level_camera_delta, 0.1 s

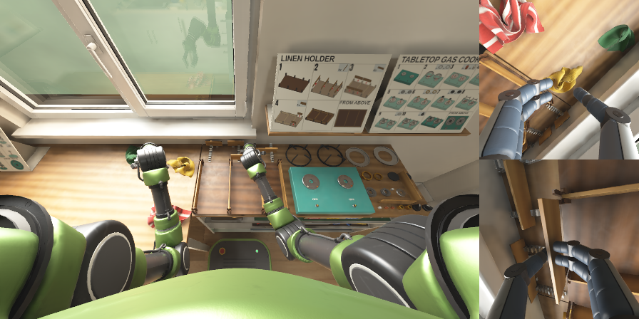R 51 792 508, 0 95 31, 0 31 -95, 0, tips 0 -15 148, 12 -1 139, -12 0 139. L -363 636 373, -16 97 20, -61 -26 75, 32, tips 0 31 146, 12 -18 147, -12 -18 146. Base. Head 0 58. Camera 1678, 0 85 53, 100 0 0

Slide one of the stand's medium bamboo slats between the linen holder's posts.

R501501498501500499500t500528486i500483489m500483489 L500500500500500500499t500501500i500499500m500500500 B500500500
